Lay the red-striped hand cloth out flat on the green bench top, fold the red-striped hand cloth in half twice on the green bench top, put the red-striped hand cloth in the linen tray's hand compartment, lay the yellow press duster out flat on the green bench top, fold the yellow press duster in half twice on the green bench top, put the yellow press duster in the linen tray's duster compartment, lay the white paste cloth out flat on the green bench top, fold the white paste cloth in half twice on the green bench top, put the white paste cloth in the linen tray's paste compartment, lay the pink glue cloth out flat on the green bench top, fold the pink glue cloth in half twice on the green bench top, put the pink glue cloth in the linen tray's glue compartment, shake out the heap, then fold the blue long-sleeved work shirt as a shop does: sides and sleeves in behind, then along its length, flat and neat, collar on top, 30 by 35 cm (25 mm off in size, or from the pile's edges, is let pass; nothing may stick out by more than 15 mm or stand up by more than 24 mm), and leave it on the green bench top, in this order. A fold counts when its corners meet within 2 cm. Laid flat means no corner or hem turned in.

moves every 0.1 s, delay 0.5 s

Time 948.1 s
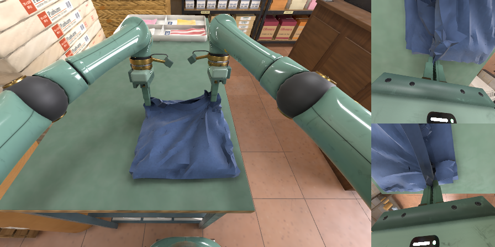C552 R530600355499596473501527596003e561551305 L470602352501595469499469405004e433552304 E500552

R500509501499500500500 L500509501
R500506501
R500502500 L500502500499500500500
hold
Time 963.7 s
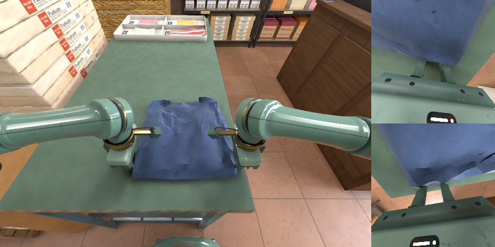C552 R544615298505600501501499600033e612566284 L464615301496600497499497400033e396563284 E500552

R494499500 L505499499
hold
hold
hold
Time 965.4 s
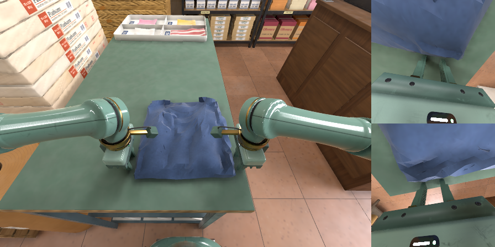C552 R546614299505600501501499600033e614566282 L461615301496600497499497400033e394562282 E500552

R500488502500500500496 L500488502500500500496
R500476505500500500491 L500476504500500500491e500487506
R500470506 L500470505
R500471505500500500496 L501471505500500500496
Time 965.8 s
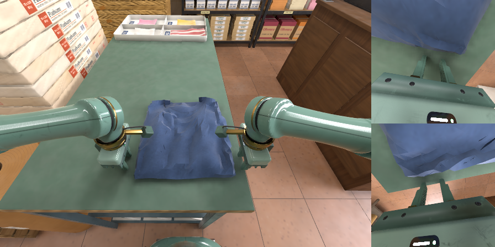C552 R549614299505600501501499600033e616566280 L458615301496600497499497400033e391562280 E500552

R500472505 L501472505
R499472506500500500496 L501472506500500500496
R494470510 L504471511
R489468515500500500496 L509469516499500500496
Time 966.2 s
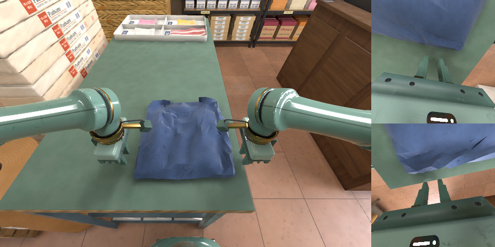C552 R549606300505600501501499600024e616560283 L458606302496600498499498400024e391557282 E500552

R488467518e485478515 L511468519
R489466519500500500497 L511468519500500500497
R488466518 L511468517
R487467518 L511467517
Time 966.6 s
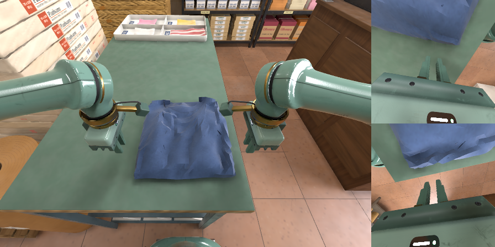C552 R548593303505600501501499600016e615550287 L459594306496600498499498400016e392548286 E500552

R488468518 L512467518e517479510
R489468517500500500492 L512467519500500500492
R489468518 L511467519
R489469517 L509469516
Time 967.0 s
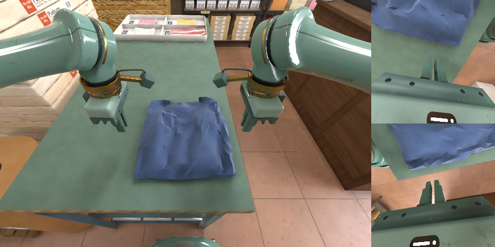C552 R543579311505600501501499600008e609539293 L464581313496600497499497400008e398537291 E500552

R493480511e490481502 L505481510
L502493503
hold
R500499499
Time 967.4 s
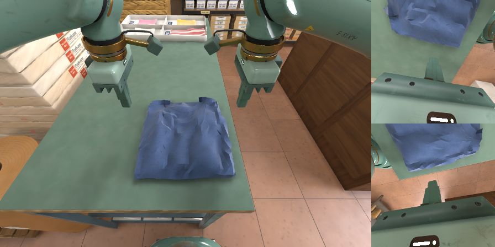C552 R538566319505600500501500600000e601529296 L469567322496600497499496400000e406527295 E500552

R498502499501500501514 L501502499501500500514
R493514499501500503509 L504514498501500498509
R488528499500500505500 L509528497500500495514
R485535498500500506505 L511536497500500494500e497539503
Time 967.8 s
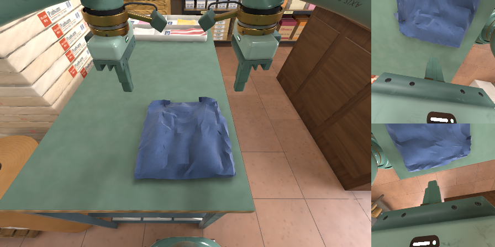C552 R536560322505600501501499600000e599523297 L470561324496600497499497400000e408524295 E500552

R483536497500500506513 L510537497500500494507
R483537496500500506500 L510537496500500493500
R483538496500500506507 L510536497500500493507
R484538497500500506500e496541498 L511536498500500494500
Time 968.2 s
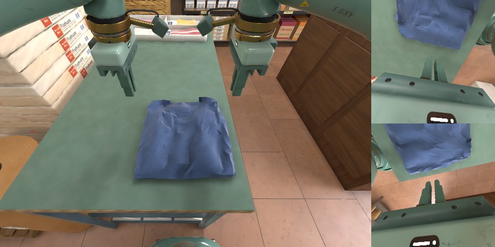C552 R534564322502600501501499600008e599526297 L471566324498600498499498400008e408526296 E500552

R484537497500500507507 L512536498500500494507
R483537496500500507500 L512536497500500494500
R483535496501500506500 L511534496501500494500
R489526498 L506526497501500496500e501527491
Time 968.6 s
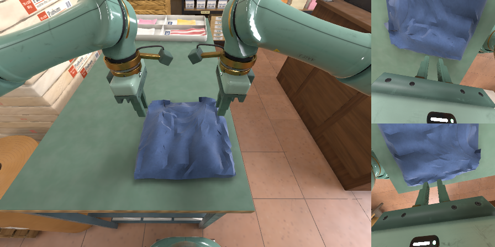C552 R527580321494600501501499600028e598540299 L476582323507600497498497400028e407542296 E500552

R497516499 L502517499
R500512500 L500512500
R500512500 L500512500
R500512500 L500512500
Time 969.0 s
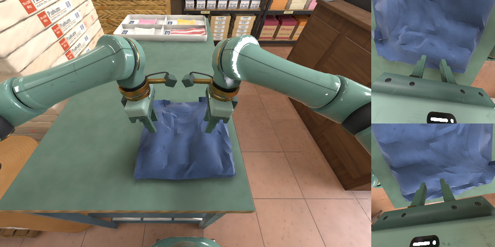C552 R519598319484599501501499600035e595560297 L482599322517598497498497400035e407560293 E500552

R500512500 L500512500
R500512499 L500512500
R500511499 L500511500
R500507499 L500507500
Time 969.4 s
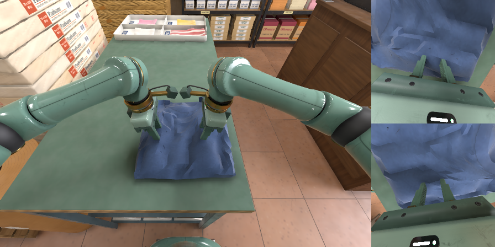C552 R518604320483598501501499600035e594565295 L482605322518598497498498400035e408565291 E500552

R500501500
R500493500e499499500 L499494499
R500486500 L499487500
R500483500 L500483500
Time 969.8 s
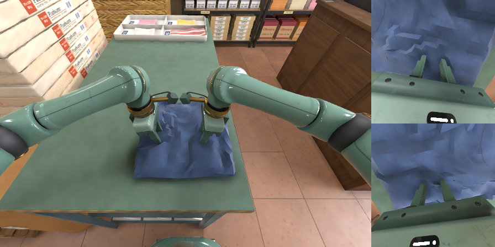C552 R518610320483598501501499600035e594568294 L482610322518598497498498400035e408569290 E500552

R501483500 L501482500
R501483500 L501482499
R499483497 L501484496
R496490484 L500489484
